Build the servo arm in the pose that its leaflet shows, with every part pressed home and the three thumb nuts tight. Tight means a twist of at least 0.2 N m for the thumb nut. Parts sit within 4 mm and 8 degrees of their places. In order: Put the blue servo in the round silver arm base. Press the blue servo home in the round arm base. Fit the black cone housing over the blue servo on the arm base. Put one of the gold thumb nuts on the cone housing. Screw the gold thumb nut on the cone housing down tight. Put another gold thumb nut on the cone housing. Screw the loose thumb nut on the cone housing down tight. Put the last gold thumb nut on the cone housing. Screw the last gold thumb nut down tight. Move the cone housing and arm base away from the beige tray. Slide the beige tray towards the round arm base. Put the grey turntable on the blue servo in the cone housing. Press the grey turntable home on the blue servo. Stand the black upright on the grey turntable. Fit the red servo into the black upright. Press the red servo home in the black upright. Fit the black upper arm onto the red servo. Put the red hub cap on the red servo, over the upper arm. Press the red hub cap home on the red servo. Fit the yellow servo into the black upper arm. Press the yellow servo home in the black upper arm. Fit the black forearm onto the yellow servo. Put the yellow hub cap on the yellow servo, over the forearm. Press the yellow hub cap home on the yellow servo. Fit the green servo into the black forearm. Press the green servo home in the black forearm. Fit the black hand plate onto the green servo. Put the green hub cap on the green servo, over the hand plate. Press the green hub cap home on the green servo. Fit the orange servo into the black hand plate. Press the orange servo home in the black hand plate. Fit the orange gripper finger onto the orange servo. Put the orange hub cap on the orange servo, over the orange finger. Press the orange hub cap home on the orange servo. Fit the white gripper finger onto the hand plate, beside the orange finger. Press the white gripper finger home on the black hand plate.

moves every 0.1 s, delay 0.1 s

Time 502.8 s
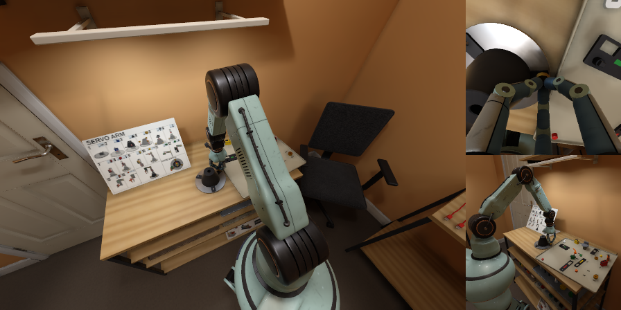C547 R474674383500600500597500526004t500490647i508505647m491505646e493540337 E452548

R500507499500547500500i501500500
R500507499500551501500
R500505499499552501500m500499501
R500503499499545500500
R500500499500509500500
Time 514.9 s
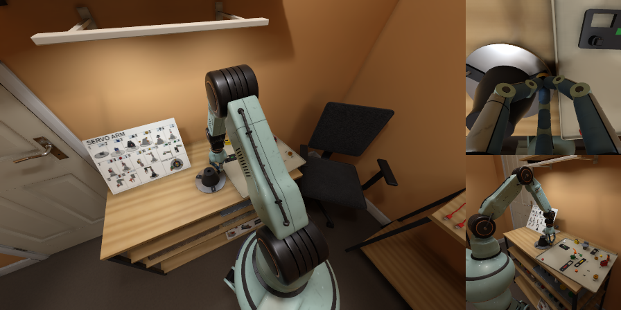C547 R474675384500600500598500478003t500491646i510503646m493507646e492541338 E452548

R500503500500545500500m498497501
R499500500500509500500t500498501i498504501
R499497500500471500500i499504501m496496501
R500496500500453499500t500499500m497497500
R500497500500450499500i500499500m499500500
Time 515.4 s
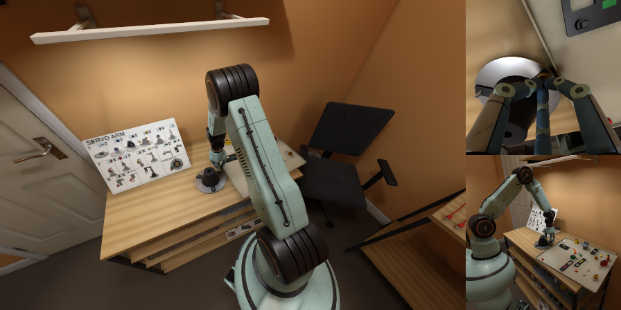C547 R474674383500600500593500464005t500489647i508506647m491504647e493541337 E452548

R500501500500450500500t500501500m501501500
R500504500500457500500
R500506500500492500500m501501500
R500506500500530500500
R500507500500547500500
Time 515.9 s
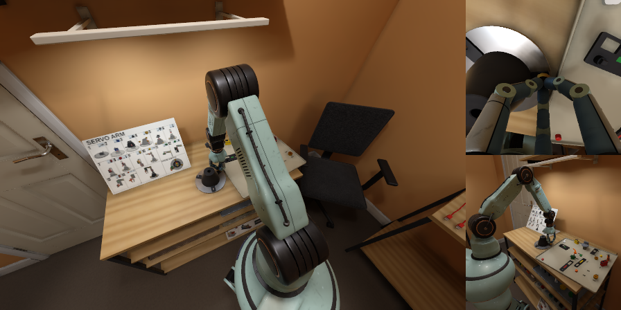C547 R474675383500600500599500515003t500491647i509504647m491505647e492541337 E452548

R500507500499552500500t500499500
R500506500499553501500i500502500
R500503499500545500500t500498501i499504501
R500500499500509500500i499505501m497497501
R500497500500471500500t500498501i499504501m497497501
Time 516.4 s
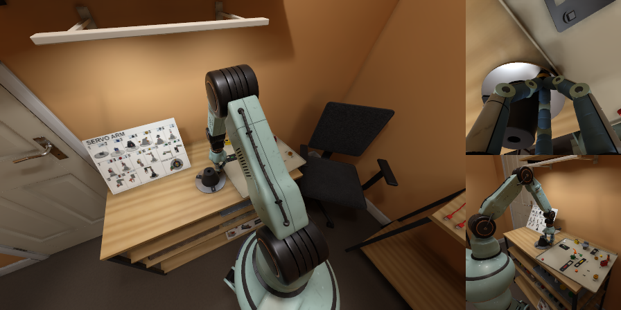C547 R474675383500600500578500438002t500491646i509504646m493506646e492541337 E452548

R500496500500453500500m498499500
R500498500500450499500t500500499i500499500m500501500
R500502500500450499500t500501500m501501500
R500505500500454500500
R500504500500471500500
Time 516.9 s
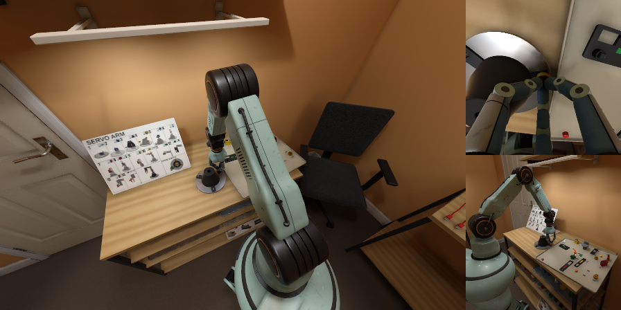C547 R474674383500600500598500520004t500490647i508505647m491505647e492541337 E452548

R500502500500490500500
hold
R501502499
Rt500494500i505502500m495503500
R501499499499504500500t500482500i513507500m485509500
R501497500499509500500t500479500i515509500m483510500
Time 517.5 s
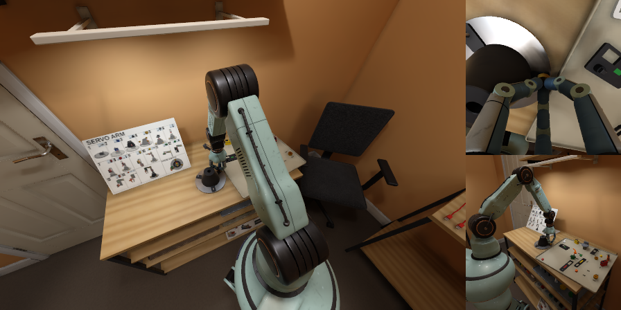C547 R474675383500600500593500536008t500488646i510506646m490506646e492541337 E452548

R500497500500513500500t500483499i510506500m489506500
R500498499500516500500t500495500m497502500
R500499499500518500500i501500500m501499500
R501500500500517500500t500503500m502499500
R501500500500510500500t500504500
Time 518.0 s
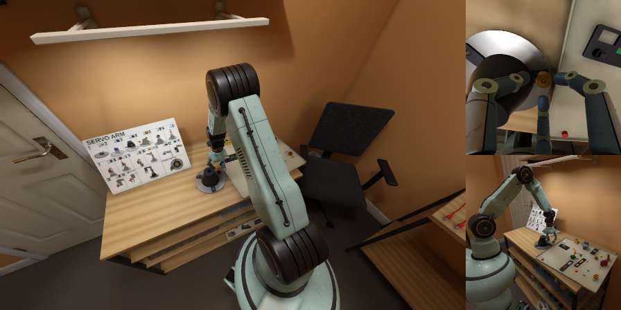C547 R474674383500600500600500509038t500471646i522513646m477513646e493540337 E452548

R500500500t500504500
Ri499500500
hold
hold
R500504500
R500509500
